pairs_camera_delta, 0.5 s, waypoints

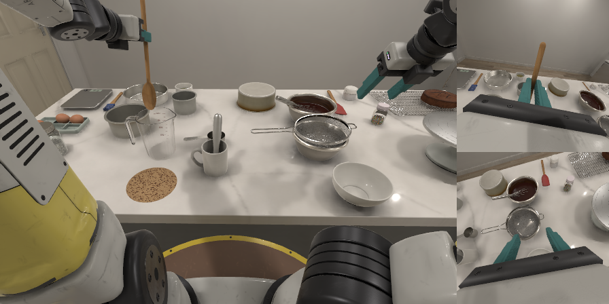R 367 -146 574, 1 31 95, 100 1 -1, 65. L -234 -320 645, 18 -30 94, 98 12 -15, 11. Camera 506, 0 -80 -60

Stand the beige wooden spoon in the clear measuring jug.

R: position x=+0 y=+0 z=+0 | L: position x=+3 y=+81 z=+76 rotation rx=-5.2 ry=-0.8 rz=+0.9 grip=-11
